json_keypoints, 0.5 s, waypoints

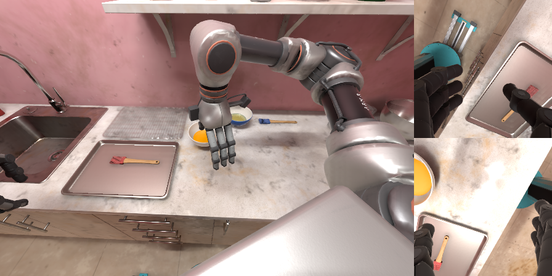R 382 -163 289, 0 0 -100, -100 0 0, 126, tips 0 -76 145, 23 74 147, 0 74 146, -23 74 146. L 430 302 287, 0 0 -100, 100 0 0, 53, tips 0 36 145, 23 -35 146, 0 -35 146, -23 -35 146. Base. Head -24 46. Camera 124 -32 603, 64 -28 -72, -41 -91 0
{"right": {"points": [381.7, -162.4, 409.0, 455.0, -162.8, 289.1, 308.9, -162.4, 288.8], "thumb": [0.0, -75.9, 144.8], "index": [23.0, 74.3, 146.9], "middle": [0.0, 73.6, 146.5], "ring": [-23.0, 74.3, 146.3]}, "left": {"points": [429.9, 301.4, 407.4, 466.8, 301.6, 287.5, 393.5, 301.8, 287.3], "thumb": [0.0, 36.0, 144.7], "index": [23.0, -34.8, 146.4], "middle": [0.0, -35.0, 146.4], "ring": [-23.0, -34.9, 146.4]}, "base": [0.0, 0.0, 0.000], "head": [-0.420, 0.800]}

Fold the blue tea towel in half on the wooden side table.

{"right": {"points": [381.6, -163.4, 408.8, 455.0, -163.7, 289.0, 308.9, -163.3, 288.6], "thumb": [0.0, -75.2, 144.5], "index": [23.0, 74.6, 146.3], "middle": [0.0, 74.0, 146.3], "ring": [-23.0, 73.9, 146.3]}, "left": {"points": [429.8, 300.5, 407.6, 467.0, 300.8, 287.8, 393.4, 301.0, 287.5], "thumb": [0.0, 36.5, 144.8], "index": [23.0, -34.4, 146.5], "middle": [0.0, -35.6, 146.5], "ring": [-23.0, -34.7, 146.7]}, "base": [-36.7, -71.6, -0.033], "head": [-0.417, 0.799]}
